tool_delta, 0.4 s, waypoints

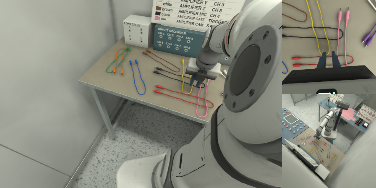R 237 415 418, 5 98 17, 94 1 -34, 17. Base. Head -10 49. Camera 475, 0 76 65, 100 0 0

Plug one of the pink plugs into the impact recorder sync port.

R508503513499501500500 B499500500 E501500
